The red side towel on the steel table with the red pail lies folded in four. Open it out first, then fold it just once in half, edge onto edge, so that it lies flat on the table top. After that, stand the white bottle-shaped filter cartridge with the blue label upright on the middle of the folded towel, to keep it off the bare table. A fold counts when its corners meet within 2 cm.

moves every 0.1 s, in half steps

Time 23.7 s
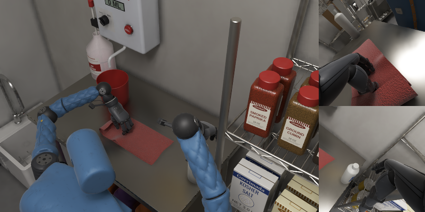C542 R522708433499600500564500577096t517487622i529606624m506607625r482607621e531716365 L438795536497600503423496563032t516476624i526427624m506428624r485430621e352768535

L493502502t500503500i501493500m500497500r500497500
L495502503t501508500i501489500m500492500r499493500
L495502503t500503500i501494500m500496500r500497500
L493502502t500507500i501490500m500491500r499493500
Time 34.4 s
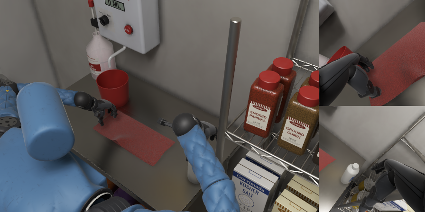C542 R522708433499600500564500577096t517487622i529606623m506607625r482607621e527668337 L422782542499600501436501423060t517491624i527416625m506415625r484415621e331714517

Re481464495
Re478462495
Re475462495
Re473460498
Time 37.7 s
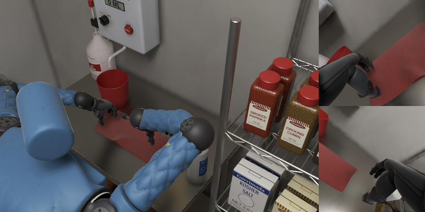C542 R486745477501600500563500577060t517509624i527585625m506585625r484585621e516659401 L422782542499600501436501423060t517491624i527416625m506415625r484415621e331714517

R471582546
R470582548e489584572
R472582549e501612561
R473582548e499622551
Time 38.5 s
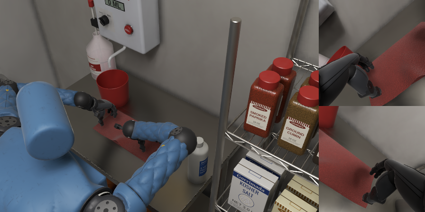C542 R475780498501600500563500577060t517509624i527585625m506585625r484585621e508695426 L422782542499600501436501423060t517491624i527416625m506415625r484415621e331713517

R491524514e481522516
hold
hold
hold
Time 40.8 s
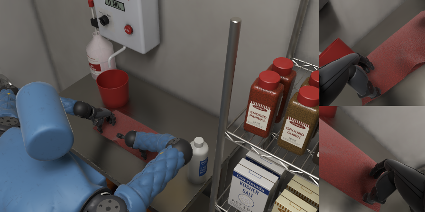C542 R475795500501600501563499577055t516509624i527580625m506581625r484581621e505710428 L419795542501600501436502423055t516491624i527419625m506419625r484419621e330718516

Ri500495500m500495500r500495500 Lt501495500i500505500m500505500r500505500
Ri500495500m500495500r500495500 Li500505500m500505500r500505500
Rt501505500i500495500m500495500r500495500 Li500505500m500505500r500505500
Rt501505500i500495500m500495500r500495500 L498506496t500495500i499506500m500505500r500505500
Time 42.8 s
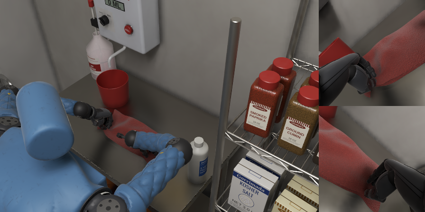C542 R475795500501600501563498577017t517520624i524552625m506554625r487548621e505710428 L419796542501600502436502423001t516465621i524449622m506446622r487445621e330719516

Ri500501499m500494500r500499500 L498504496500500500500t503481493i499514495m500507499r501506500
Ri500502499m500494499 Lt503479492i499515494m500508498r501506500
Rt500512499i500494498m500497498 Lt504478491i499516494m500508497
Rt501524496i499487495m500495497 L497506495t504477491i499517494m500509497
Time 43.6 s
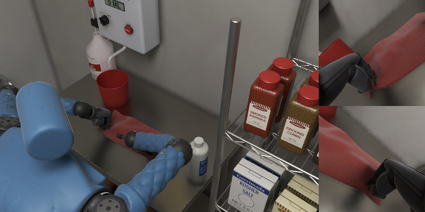C542 R475795500501600501563499577000t516537621i523544623m506544622r487548621e505710428 L420795542502600502437503423000t516468623i523453624m506451624r487452621e330718516

Rt504523490m500494498 L500498497t504470488i499517492m500509496
Rt504524490 Lm500510496
hold
Lt505468487m500510495
Rt505524490 Lm500510495
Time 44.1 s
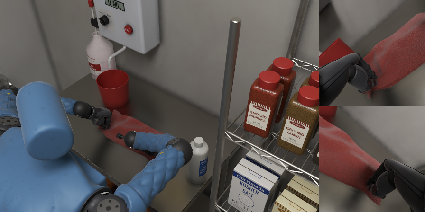C542 R475795500501600501563499577000t516537621i523545623m506544623r487548621e505710428 L420795542502600502437503423000t516468623i523455623m506452624r487452621e330718515

R501492498 L500494497
R501476498 L500480497
R503460497 L501462498t505467486
R501450496 L502448501502500501500t505473488
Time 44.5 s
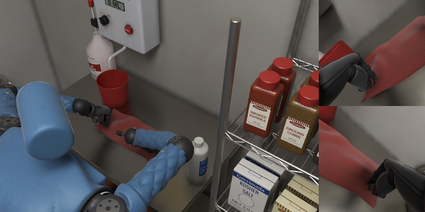C542 R476790500501600501563498577000t516537622i523545623m506544623r487548621e506707427 L420790542502600502437503423000t515462622i523458622m506451625r487452621e329717515

R501446498 L502444501
R501450498i499489493m500498497r500504500 L500448500
R503462497 L501460498499500502500
R500480497m500498497 L501480498
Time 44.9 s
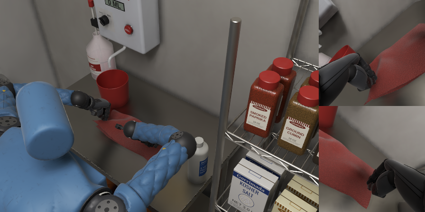C542 R476780500501600501563498577000t516539621i524547623m506546622r487551621e508700426 L420780543501600502437502423000t513461622i523457622m506453625r487452621e327713516

R500494497t503517493i499490495m500498498
Rt502508497i500495498m500501500
Rt501500499i500499499m500502501
Rt500494501i500502501m500503502 L500496497t507477490i499510495m500504496r500496500
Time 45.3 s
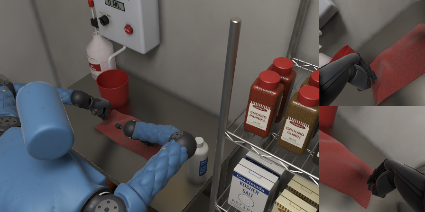C542 R476780500501600501563498577000t516538621i524549624m506548623r487552621e508700426 L420780543501600501437502423000t513461622i523457622m506453625r487452621e328713516

Li499508495
Lt507476489m500505495r500497500
Rt501509497i500494497m500498498 Lt507476488i499511493
Rt500498501i500502500m500501500 Lt505484493i499507496m500505497
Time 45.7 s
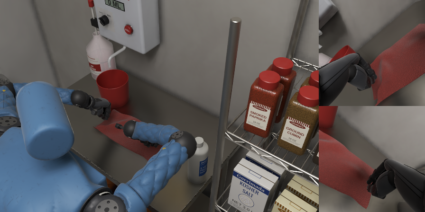C542 R476780500501600501563498577000t516537621i524548624m506549623r487552621e508700426 L420780543501600501437502423000t514458621i523454623m506450624r487449621e328713516

Rt500500502 Lt504492496i500503498m500502498
R501500498t500494502i501514502m500513501r499510500 L500498497500494500500t503496498i500500499m500500499r500498500
R502506501t501491501i502516501m500514500r499516500 L498502496500480500500t502509501i501487503m500487502r499491501
R502512504499500502500t501486500i502518500m500517500r498521501 L497504495500470500500t500525502i502473504m500476503r498474501
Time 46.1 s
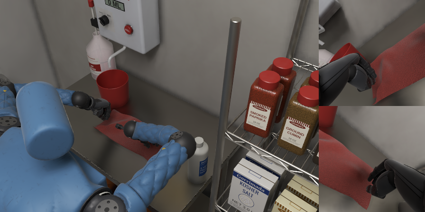C542 R476781501501600501563498577011t516532623i525560625m506559624r486559621e507701427 L420781543501600501442501418000t514460621i524450623m506447624r487446621e328714516

R500512506t501483500i502518499m500516500r498519500 L497504495500468500500t499531502i504462503m500474502r497471500
R499512504t500482500i502519500m500517501 L497504495500466500500t500525501i502475500m500483499r498479499
R500512503t500486500i501515500m500516501r499512500 L495504493499466502500t501512500i501488498m500487498e526506509
R500512503m500512500r499509500 L497504495499466502500t502504500r500497499
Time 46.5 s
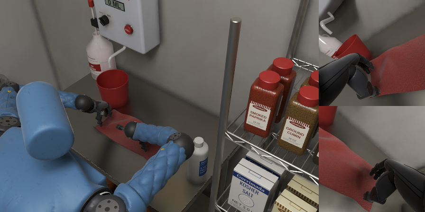C542 R476785502501600500563499577055t517511624i527583625m506581625r484581621e506703428 L418782543500600500468501405055t515490623i527417625m506420625r484419621e332716517

R502510504 L497502495502466501500
R500508503500500503500 L497502495502474501500m500499500r500499500
L498500496500488500500t501499500
R501498498500500500500 Li500501500
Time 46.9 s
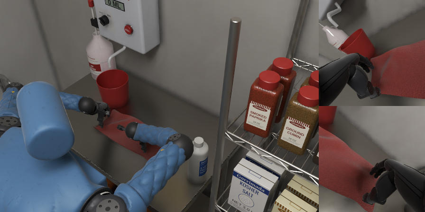C542 R476787503500600500563500577060t517508623i527585625m506585624r484585621e505705428 L418783542500600501483501401056t516490623i527417625m506417625r484417621e336718518

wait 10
L501496496
hold
hold
hold
R500510497 L500514497
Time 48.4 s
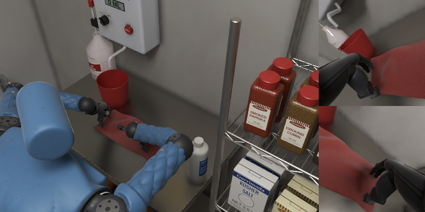C542 R476787503500600500563500577060t517508623i527585625m506585624r484585621e505705428 L418784542500600501483501401056t517490623i527417625m506417625r484417621e336718518

R500524497 L500530497
R498528496 L500538497
R500524497 L500536497
R501522496 L501532496
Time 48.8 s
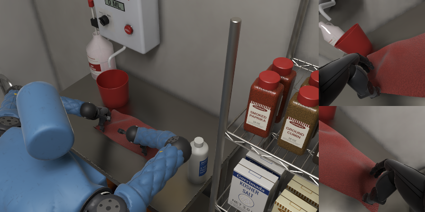C542 R476793503500600500563500577060t517508623i527585625m506585624r484585621e504709429 L418791542500600500483500401056t517490623i527417625m506417625r484417621e337721518

R501520496 L500524497
L500512497
R500502497
Rm500500501
L500500497499500502500
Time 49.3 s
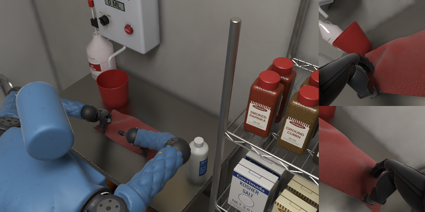C542 R476795503500600500563500577061t517508623i527585625m506585624r484585621e503710429 L418795542500600501483501401056t517490623i527417625m506417625r484417621e338723517

hold
Rt500501500
hold
Li500501500
Rt500504501i500497500m500497501r500497500 Lt500496501i500502500m500503500r500503500
Rt500509500i499492500m500492500r501492500 Lt500491501i499508500m500509500r501508500
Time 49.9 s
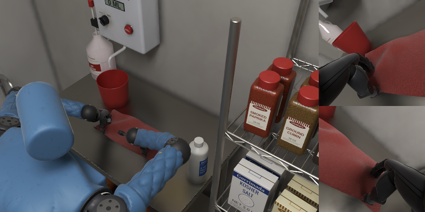C542 R476795504500600500563500577059t516508624i527584625m506584625r484584621e503710429 L418795542500600501483501401053t517488623i527418625m506418625r484419621e338723517

Rt500513500i499488500m500488500r501488500 Lt500488501i499511500m500512500r501512500
R500504494i499489500m500489500r501489500 Lt500498500i500505500m500504500r500505500
Rt501509500i500495500m500495500r500495500 Lt501488498i499507499m500503499r500505500
Rt501503500i500497500m500495500r500497500 Lt502476494i499513497m500506498r500504500
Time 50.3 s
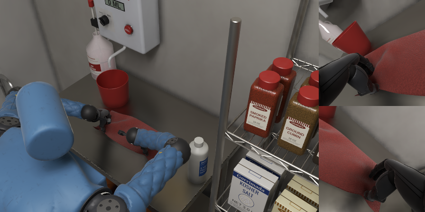C542 R476795503500600500563500577041t516516624i526573625m506575625r485573621e503710429 L418795542500600501483501401039t517481624i526425625m506426624r485427621e338723517

Rt501504500 Lt503468490i499518495m500510497
Rt500505500 Li499516496m500509498r500505500
Ri500499500 Lt501491497i499508498m500506499r500505500
Rt500507499i500496499r500496500 Lt499503502i500502501m500502501r501506500
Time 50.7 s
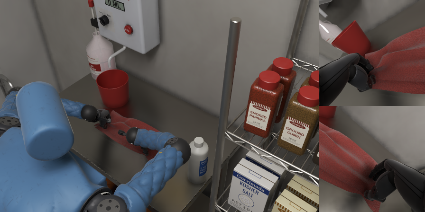C542 R476795503500600500563500578038t517518624i526571625m506573625r485572621e504710429 L418795542500600500483500401002t519456617i525438622m506436622r486434621e338723517

Rt501518497i499490498m500494499r501494500 Lt499507504i500500501
Rt502525494i499486497m500492498 Lt499508504m500500501r500504500
Rt501519496i499491498r500495500 Lt499508503i500499501m500500501r500503500
Rt500507498m500495499r500495500 Lt499506502r500503500
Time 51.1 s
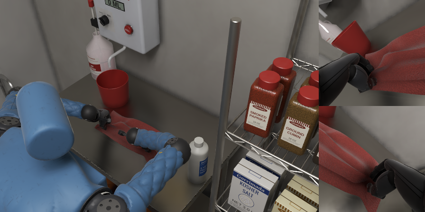C542 R476795503500600500563500577007t518539620i525559622m506566623r486565621e503710429 L418795542500600500483500401010t518464621i525439623m506437623r486439621e338723517

Rt499496502i500501501r500495500 Li500498501m500500501
Rt499493502m500499501r500495500 Lt500503501r500502500
Rt499493502i500502501 Lt500503501i500498501
Rt499494502i500501501m500499501r500497500 Li500498501
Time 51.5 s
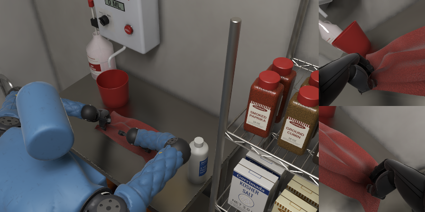C542 R476795503500600500563500577011t518535621i525560623m506564623r486561621e503710429 L418795542500600500483500401013t517467622i525438624m506437624r486441621e338723517

Rm500500501
Rt499495501i500501501
Rm500500501r500497499
Rt500503499i500497499m500498500 Lt500494499i500502500m500502500
Rt501514496i499491497m500495499 Lt501484495i499507498m500505499
Rt502524491i499486495m500493498 Lt503474490i499513495m500508497r500501500
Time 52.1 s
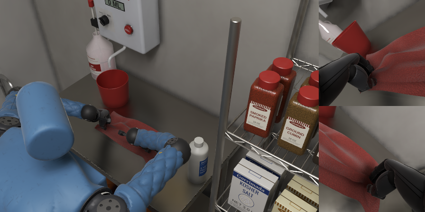C542 R476795503500600500563500577004t518537621i524556622m506560623r486558621e503710429 L418795542500600500483500401004t517460621i525441623m506439624r486441621e338723517

Rt503523491i499487495m500493498 Lt503475489i499514495m500509497r500502500
Rr500498500 Lt503480491
Rt503520491i499488495m500494498r500498500 Lr500503500
Ri499487495m500493498r500497500 Lt503480491i499513495m500507498
Rt503521491i499486495 Lt503479490i499514494m500508497r500503499
Rm500493498 Lr500503499
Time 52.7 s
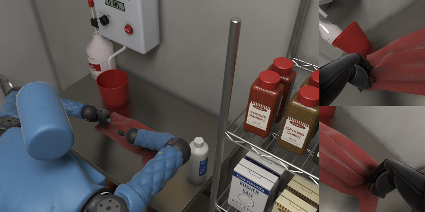C542 R476795503500600500563500577001t518540621i524556623m506558623r487555621e503710429 L418795542500600500483500401000t517458621i525442623m506441624r486442622e338723517

Rm500493498r500498500
R501490496t503522490i499485494m500492497r500498500 L501488498500502500500
R501476496i499484494r500498500 L504472498500504500500
R500458497t503523490m500492497r500498500 L505456497501508498500e496476505
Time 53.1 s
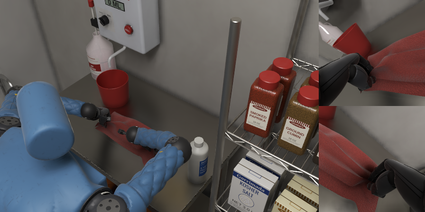C542 R476792503500600500563500577000t518539621i524555624m506557623r487553621e504709428 L419791542500600500481500402000t517458621i525441623m506442624r487443621e338722517

R501448496 L504446495503510500500i499515494
R501444496501500498500t503524489i499484493m500492497r500498500 L504444498502510501500
R498450496t503525489i499483493 L504450498500510500500r500502500
R498468499 L503466497
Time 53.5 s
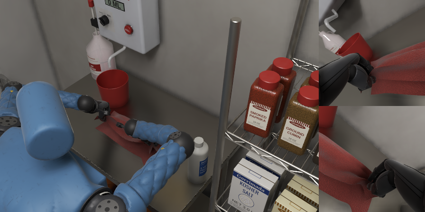C542 R476782503500600501563499577000t518539622i524555624m506556624r487551621e506702428 L419782542500600501474501403000t517458621i525441624m506442624r487444621e335716518

R501486498m500492497r500499500 L501486498500502500500
Rt503526488i499482492m500491496r500499500
Lr500502499
Rr500499500
Rm500491496
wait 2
Ri498481492
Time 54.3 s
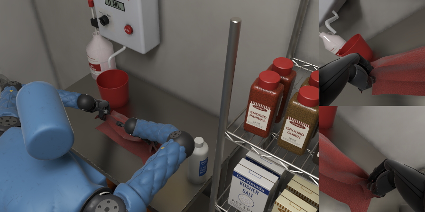C542 R476781503500600500563499577000t518539622i524555624m506556624r487550621e506701428 L419780542500600501473501404000t517458621i525441624m506442624r487444621e335716518

R501490496501502498500 L503488497500502500500
R505468494501506498500m500491496 L507466498501504498500
R511444493504508498500t503527488m500490496r500499500 L513444500504508498500
R515426492504512498500 L517426499506512500500
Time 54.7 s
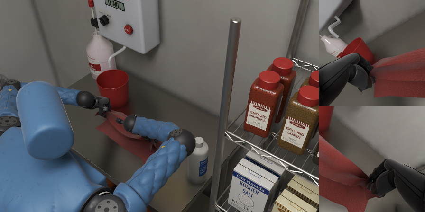C542 R477774503502600502566497575000t517538622i524554625m506556625r487549621e507697427 L421774543501600502470502405000t517458621i525441624m506442624r487444621e335714518

R519416490503514497500 L520414501506514500500
R521412494504516495500t503528487i498481491m500490495r500499500 L523412504504514498500e509464508
R523412498504514495500 L526412509505512497500
R526414503504512495500 L531414513507510498500
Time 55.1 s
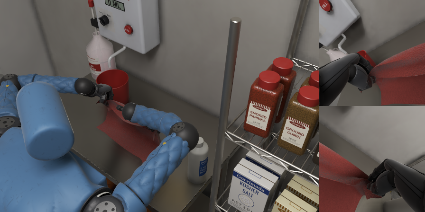C542 R482756502505600505574493567000t517539623i524555625m506556625r487548621e509686424 L426755544503600506460507408000t517458621i525441624m506442624r487444621e336707520

R531414510505510494500 L533416517508508496500
R535418514505506494500 L537418521508508496500
R536420517506504492500 L539422525508506496500
R537422521505506491500 L541424526509506495500
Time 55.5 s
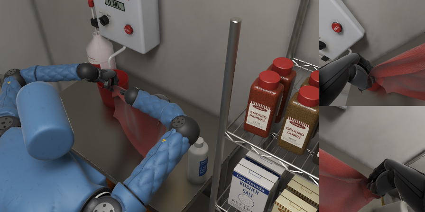C542 R488740506509599508577488563000t517539623i524555625m506556625r487548621e509678421 L433740549505599511456512411000t517458621i525441624m506442624r487444621e342702522

R539424525505506491500 L541424529509506495500
R542430530508504491500 L544430535509506495500t503478490e539474507
R549438538508504491500 L547438540509506495500
R552448547506502492500 L551450548509506495500
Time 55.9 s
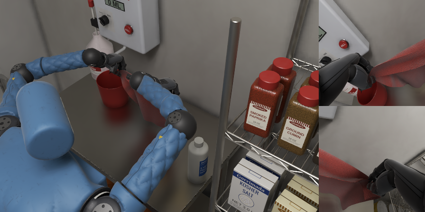C542 R499722514517598512578479559000t517539623i524555625m506556625r487548621e506672422 L444723558509598518452520415000t517458621i525441624m506442624r487444621e350697523

R553462552505500494500 L554462553507504495500i499516494m500508497r500502500
R555472556505500494500 L556472558507502495500
R550480552505500494500 L551478554507502495500
R539484541e473532529 L539482541505502497500t503477489i499517493r500503499
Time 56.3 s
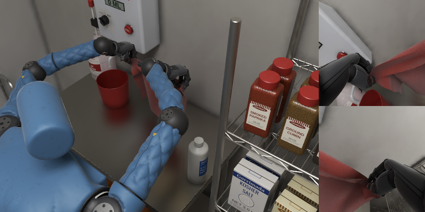C542 R510716526520597515578475558000t517539623i524555625m506556625r487548621e500675427 L455717570512597521450525417000t517458621i525441624m506443624r487444622e363695524

R526488525503500497500e480530520 L525486526505502497500m500508496
R514494509e491522511 L512492510
Re496510505
R500498494503500500500
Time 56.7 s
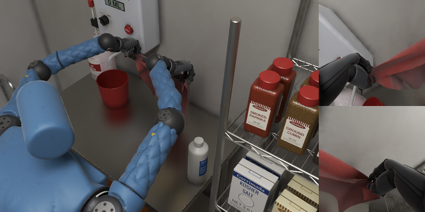C542 R515715531522596516577473558000t517539623i524555625m506556625r487548621e497678430 L460715576514596523450527418000t517458621i525441624m506443624r487445622e367694523

L498498496
hold
R501498496
hold
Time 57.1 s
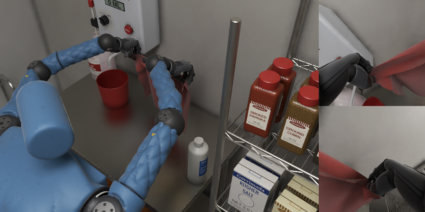C542 R515715531522596517577473557000t517539623i524555625m506556625r487548621e498678430 L460715576514596523450527418000t517458621i525441624m506443624r487445622e367695523

hold
hold
hold
hold
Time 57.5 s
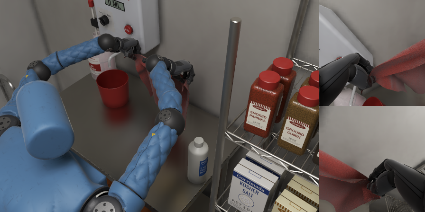C542 R515715531522596517577473557000t517539623i524555625m506556625r487548621e498678430 L460715576514596524450527418000t517458621i525441624m506443624r487445622e367695523

hold
hold
hold
hold
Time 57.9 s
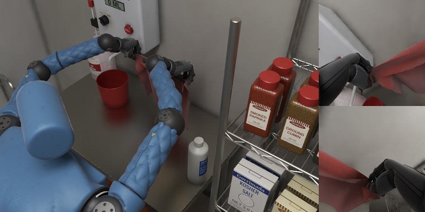C542 R515715531522596517577473557000t517539623i524555625m506556625r487548621e498678430 L460715576514596524450527418000t517458621i525441624m506443624r487445622e367695523

hold
hold
hold
hold
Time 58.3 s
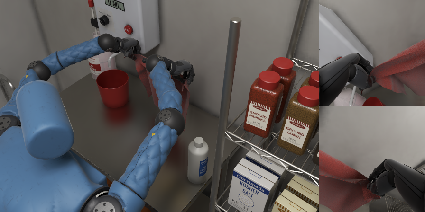C542 R515715531522596517577473557000t517539623i524555625m506556625r487548621e498678430 L460715576514596524450527418000t517458621i525441624m506443624r487445622e367695523

hold
hold
hold
hold
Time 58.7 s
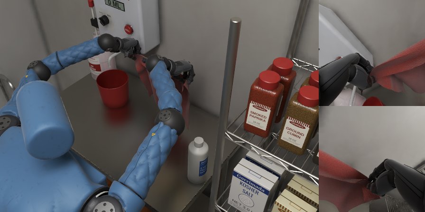C542 R515715531522596517577473557000t517539623i524555625m506556625r487548621e498678430 L460715576514596524450527418000t517458621i525441624m506443624r487445622e367695523

hold
hold
hold
hold
